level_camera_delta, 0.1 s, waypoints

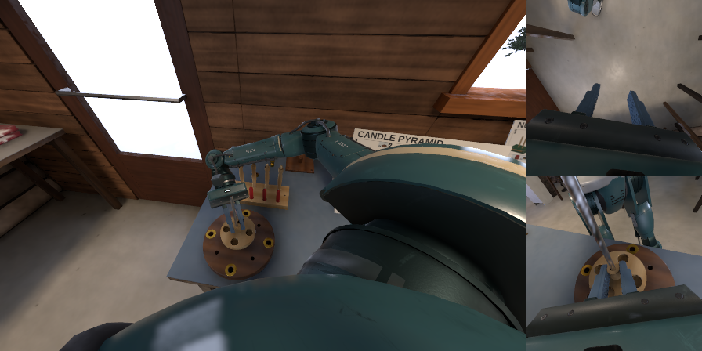R -75 458 266, 30 57 -76, -93 0 -36, 19. L -547 262 -183, 1 100 0, -59 0 -81, 50. Base. Head -43 43. Camera 547, 0 69 73, 100 0 0

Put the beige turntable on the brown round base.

R500526502500501500492 L500499501500501500500 B500499500 E501500
